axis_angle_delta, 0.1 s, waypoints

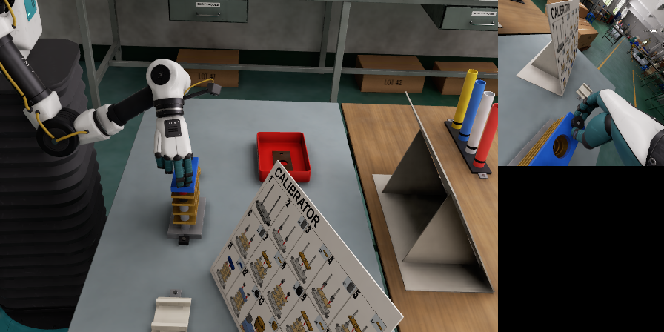R 446 -391 966, 1 0 -100, 11 -99 0, 19, tips 16 29 124, 25 62 126, 7 63 125, -10 43 55, -22 42 50. Base. Camera 498 -1347 1683, 8 81 -58, 100 -8 3

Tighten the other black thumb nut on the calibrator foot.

position: 0.0 0.0 -0.1; rotation: 0.00 0.00 1.00 16.6; gripper: 2.6; thumb: -0.1 -0.4 0.0; index: 0.0 0.5 0.0; middle: 0.0 0.4 0.0; ring: 0.0 0.0 0.0; little: 0.1 -0.1 0.1
base: 0.0 0.0 0.0
